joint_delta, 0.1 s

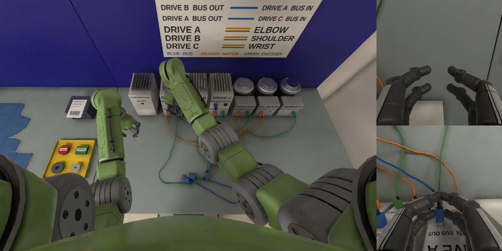R joints -29 22 37 42 135 128 74, 543 60 966, -2 0 -100, 1 100 0, 0, tips 19 -3 146, 18 6 147, -18 13 145, -18 -13 145. L joints 13 -32 76 58 45 -126 -60, 437 279 945, 2 0 -100, 4 100 0, 28, tips 19 22 147, 18 -22 146, -18 -23 147, -18 23 147. Torso joints 820. Base. Head 0 62. Camera 98 2 1647, 47 0 -88, 0 -100 0

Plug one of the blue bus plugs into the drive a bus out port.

R503512493494503494501501t500530479i500456465m500458470r500542470 L500502499498500500500501i500499500m500500500r500500500 B500500500
